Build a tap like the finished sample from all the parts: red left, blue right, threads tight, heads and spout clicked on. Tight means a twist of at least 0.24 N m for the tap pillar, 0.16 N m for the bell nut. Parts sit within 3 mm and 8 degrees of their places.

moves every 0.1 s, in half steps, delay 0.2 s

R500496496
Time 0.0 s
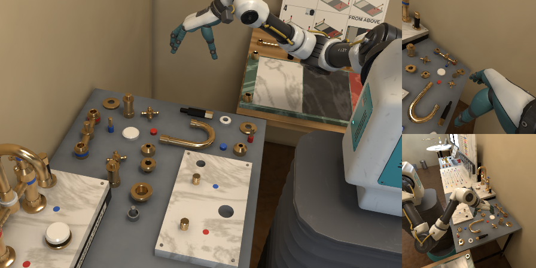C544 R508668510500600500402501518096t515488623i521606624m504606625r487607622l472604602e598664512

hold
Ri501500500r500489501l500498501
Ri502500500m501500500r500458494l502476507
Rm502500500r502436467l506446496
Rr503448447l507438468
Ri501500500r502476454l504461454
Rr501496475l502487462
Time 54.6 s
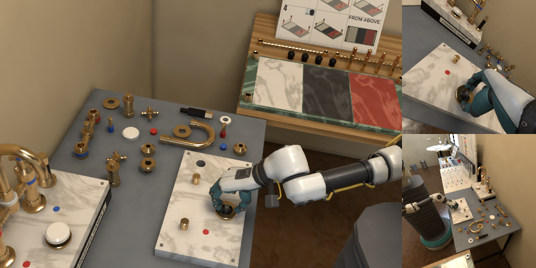C544 R535722417496600501403496526032t515523624i523570625m507570625r490540565l479539559e639666419

R498470496
R498470498
R498472498
R498476498
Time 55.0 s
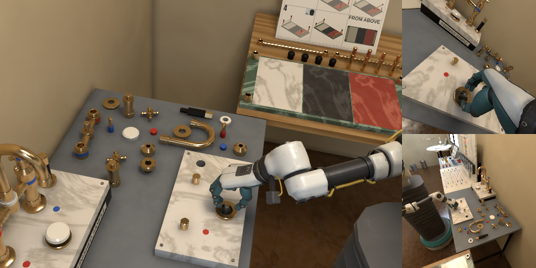C544 R535718417496600501403496526032t515523624i523570625m507570625r490540566l479539559e639664422

R496480496
hold
R498496498
hold
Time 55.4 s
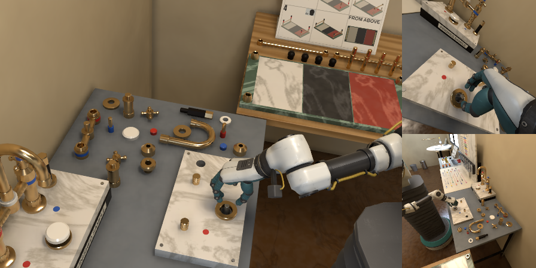C544 R534713417496600501403496526032t515523624i523570625m507570625r490540566l479539559e639662426

hold
hold
R490496502500502500500t500488500i500513500m500512500
R480494510500504500500
R462492520500508498500
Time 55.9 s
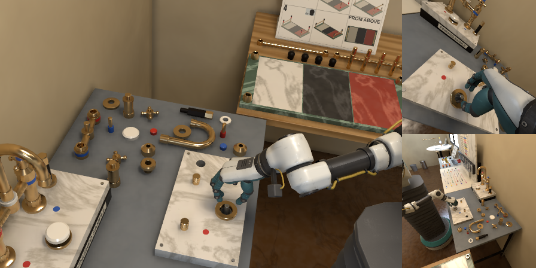C544 R534713417496600501403496526032t515523624i523570625m507570625r490540566l479539559e639662426

R446490530498510496500i500503500m500504500
R430486540498512496500
R422486550500514496500
R418486554500516498500
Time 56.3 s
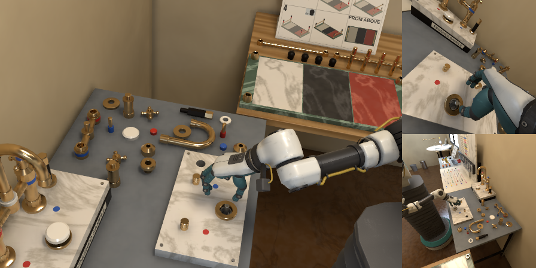C544 R530712420497600501404497529055t515512624i523582625m507582625r490540566l479539559e632663428

R418488554500516498500
R420492552500516498500
R422496550500516498500
R422502550500516500500
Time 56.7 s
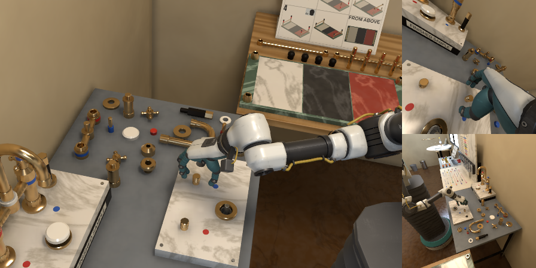C544 R512710432499600500408500540056t515511624i523582625m507582625r490540566l479539559e616665430

R420506552502514500500
R422510556502514500500
R426512556502514500500
R432514552502512502500
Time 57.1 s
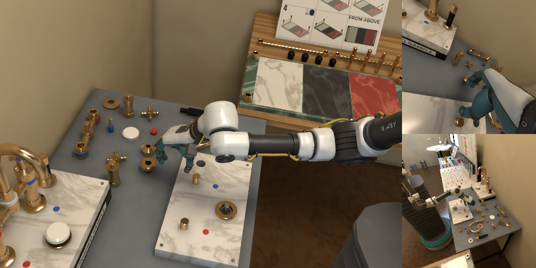C544 R497710442501600499413501549056t515511624i523582625m507582625r490540566l479539559e598667425

R440512542502510502500
R458508530502508502500
R474504518
R490500508
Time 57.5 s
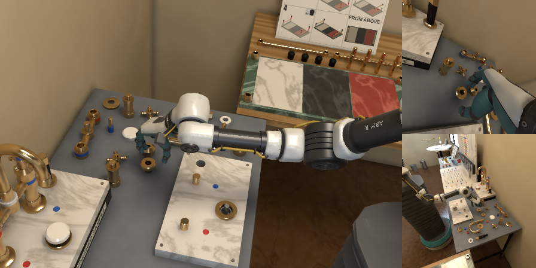C544 R483714453501600499417501556056t515511624i523582625m507582625r490540566l479539559e581665419

hold
R502496498
hold
hold
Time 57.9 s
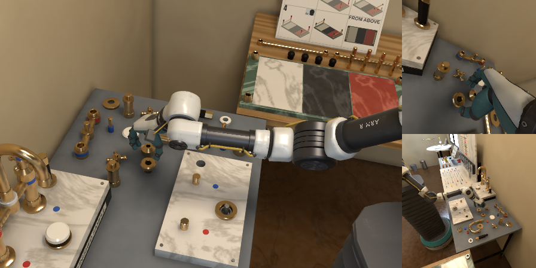C544 R479714456500600499418501558056t515511624i523582625m507582625r490540566l479539559e576664418

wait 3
R504494500
R506494500
hold
hold
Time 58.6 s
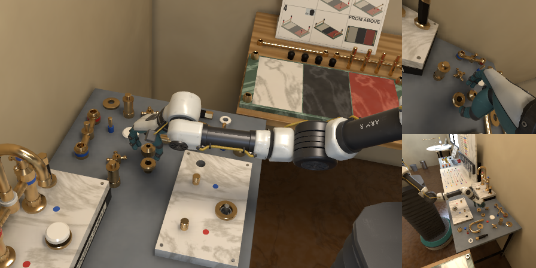C544 R479714456500600500418500558056t515511624i523582625m507582625r490540566l479539559e576664418

hold
R502500498
R504504500
R504514498
R504522498
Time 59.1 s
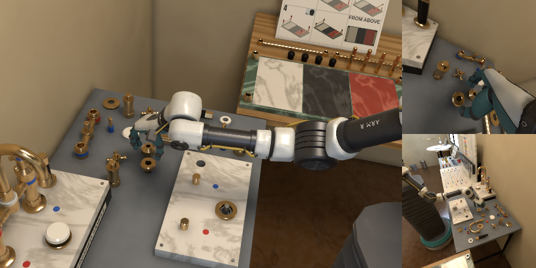C544 R479715456500600500418500558056t515511624i523582625m507582625r490540566l479539559e577664418

R502532496
R502536498
R502536498
R504532498
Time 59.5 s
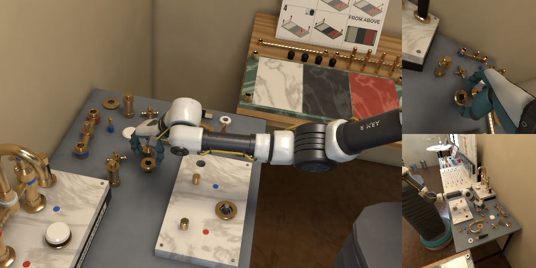C544 R480719456500600500418500558056t515511624i523582625m507582625r490540566l479539559e576664417

R506522498
R506510498
R504502498
hold
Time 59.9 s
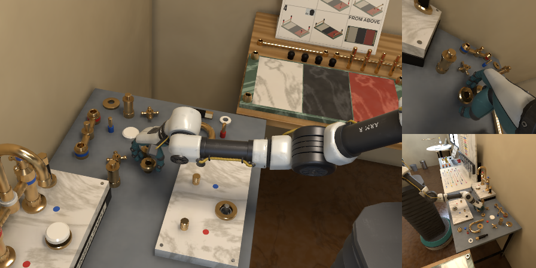C544 R480727456500600500418500558056t515511624i523582625m507582625r490540566l479539559e575665414

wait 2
Rt500514500i500488500m500488500
hold
Ri500488500m500488500
Rt501500500i500500499m500501500
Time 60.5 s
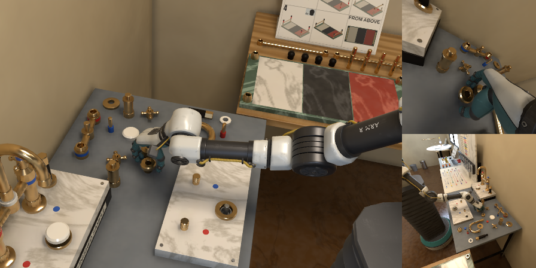C544 R480727456500600500418500558052t515513624i523580625m507580625r490540566l479539559e575665414

Rt501506499i500498499m499500499r500500498l500501499
Rt501512498i499496499m499498498r500500497l501500497
Rt501513497m500495498
Rt501514498i499491499m500493499r500500497l501500497
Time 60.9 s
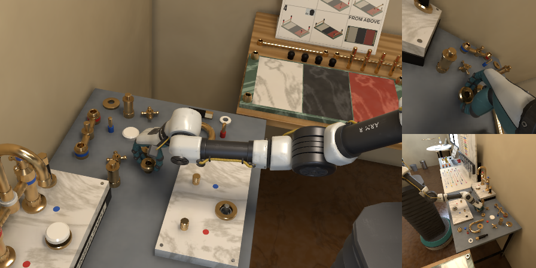C544 R480727456500600500418500558040t515519624i524574625m507574625r490540566l479539559e575665414

Rm500492498r500500497l501500497
hold
Rt501513497m500493498r500500497l500500498
Rt501514497l500500498
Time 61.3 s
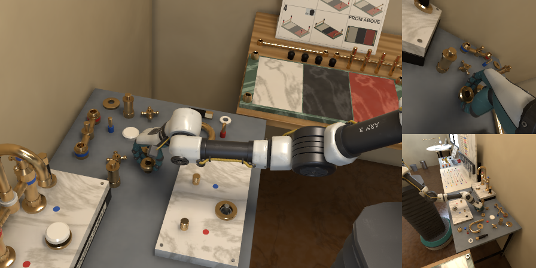C544 R480727456500600500418500558037t515521624i524573626m506573625r490540562l479539556e575665414

R502488498
R502478498r500501498l500501498
R502460498
R506448500
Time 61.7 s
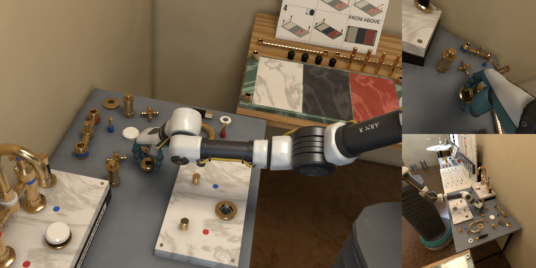C544 R480726456500600500418500558037t515521624i524573626m506573625r490540559l479539553e575665414

R524442502500498500500r500501499l500501499
R546446502500496500500
R566466502500492500500
R576482502500490500500m500494499r499501499l500501499
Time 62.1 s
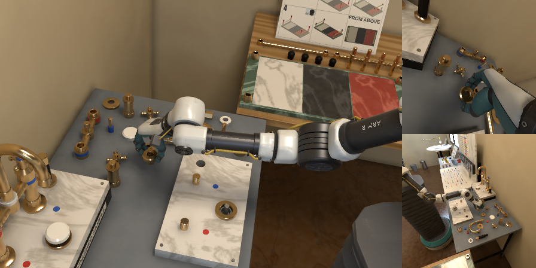C544 R483717456500600500418500557037t515521624i524573626m506573625r490541557l479541551e579665418

R580494502500488498500
R580494502498488500500
R580496502498488500500
R576496502500490500500
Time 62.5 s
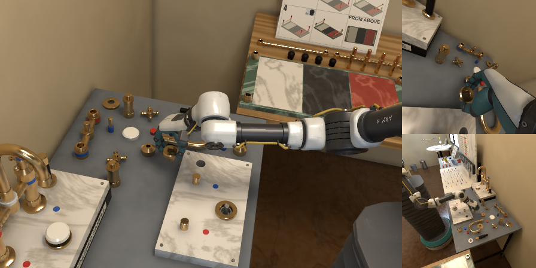C544 R497714457500600500414500551037t515521624i524573626m506573625r490542556l478542551e596663430

R570496504500490498500
R564498504500492498500
R546498502498494500500
R530498500498496500500
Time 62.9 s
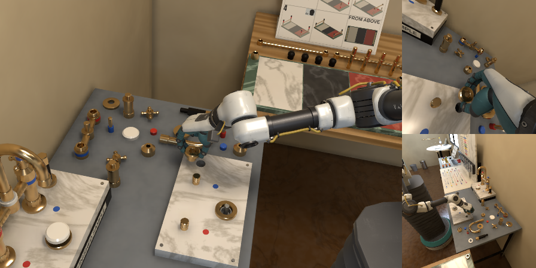C544 R512714458500600500411500545037t515521624i524573626m506573625r490542556l478542551e613653443

hold
R504498498
hold
hold
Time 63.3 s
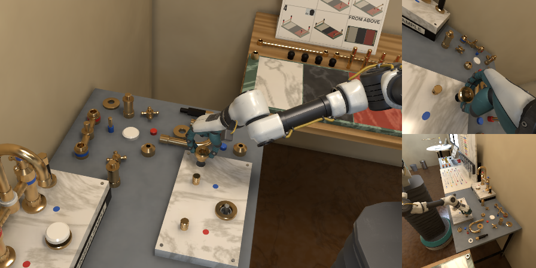C544 R518714458500600499410500543037t515521624i524573626m506573625r490542556l478542551e618643449

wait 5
R498496498
hold
hold
hold
R500500498
R500502498
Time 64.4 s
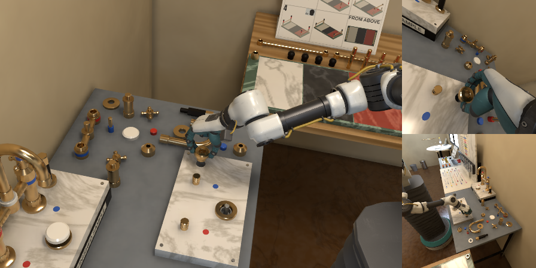C544 R517714458500600499410501543037t515521624i524573626m506573625r490542556l478542551e618643449

R500506496
R500508496
R500510498t500514497r500501499
R500510498
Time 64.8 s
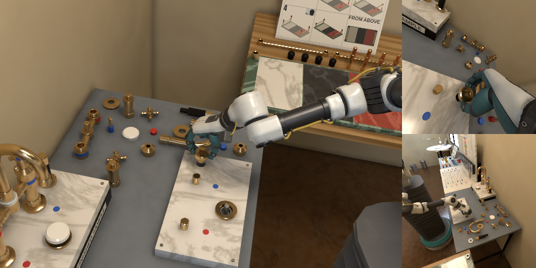C544 R518716458500600499410501543037t515521624i524573626m506573625r490542556l478542551e618645448

R500510498502500502500
hold
R500500498
hold
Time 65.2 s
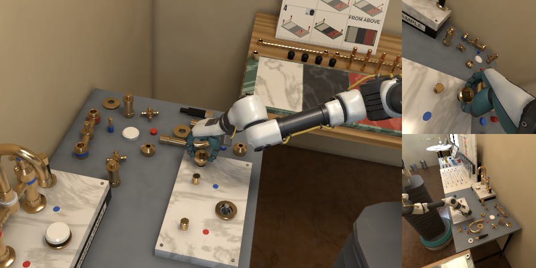C544 R518718458500600500410500543037t514521624i524573626m506573625r490543556l478542550e618648446

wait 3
R500498498
R500500498
hold
R498500498
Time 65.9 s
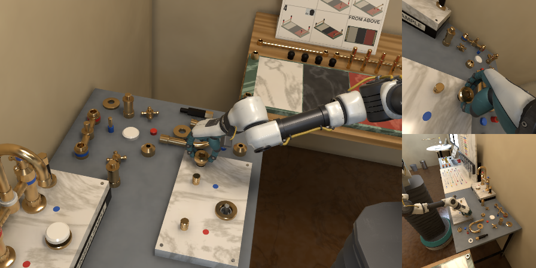C544 R518719458500600500410499543037t514521624i524573626m506573625r490543555l478542550e618649445

R498502498
R498504498
R500506498
R500506498
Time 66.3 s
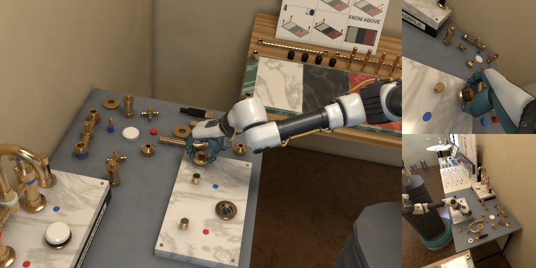C544 R517720458500600500410500543037t514521624i524573626m506573625r490543555l478542550e618650444

R500508498
R500506498
R500506498t502514497i498492498
R500504498
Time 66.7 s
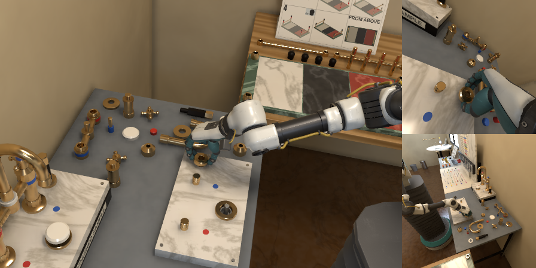C544 R517721458500600500410500543037t514521624i524573626m506573625r490543555l478542550e618652443

hold
R500498500
hold
hold
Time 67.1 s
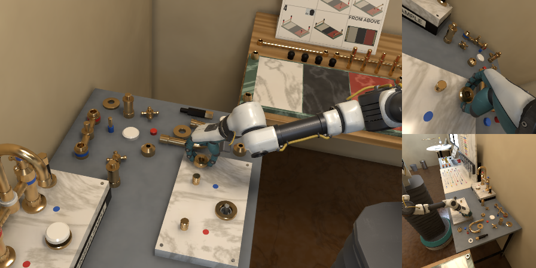C544 R518723458500600500410500543037t514521624i523573625m506573625r490543555l478542550e618653442

hold
R500498498t501507499i500496499m500497499
Rt499500500i500499500m500499500
Rt500498500i500502500m500502500
Rt500496500i500504500m500504500
Rt500495500i500506500m500506500r500499502l500499501
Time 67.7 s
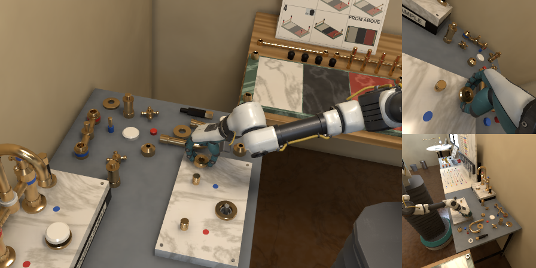C544 R518723458500600500410500543038t515520624i523573625m506573625r490543555l478542550e618654442

Ri500504500r500498506l500499503
Rr500499504l501498506
Rt500499500r500497504l501499504
Rr500499505
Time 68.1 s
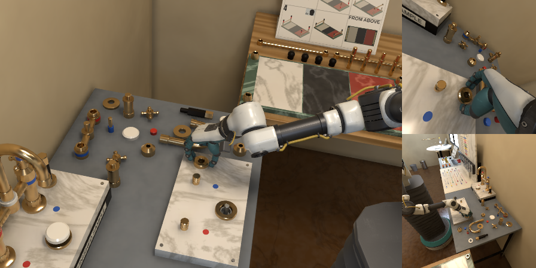C544 R518723458499600500410499543048t515515625i523579625m506578626r490542558l478541551e618653442

Rl500500502
R498494498
R498490498r500500502
R498484498l500500502
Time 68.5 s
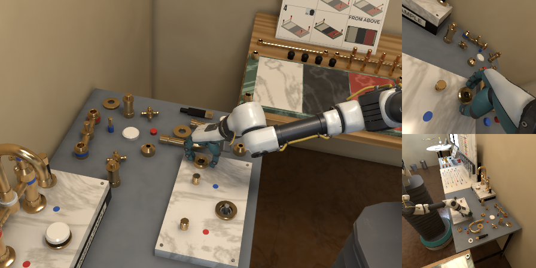C544 R518723458499600500410499543050t514514625i523579625m506579626r490539563l479540556e618653442

R500482498r500500501
R500482498
R500484498
R500486498l501499501
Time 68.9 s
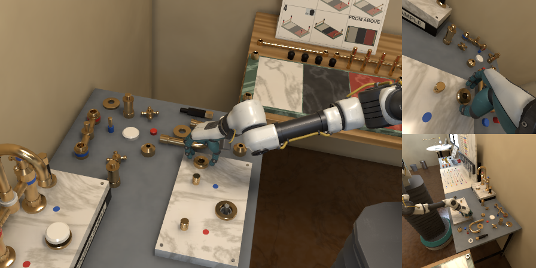C544 R517721459499600500410499543050t514514625i523579625m506579626r490540566l478540558e618652443

hold
hold
hold
Rt501512500i500488500m500488500
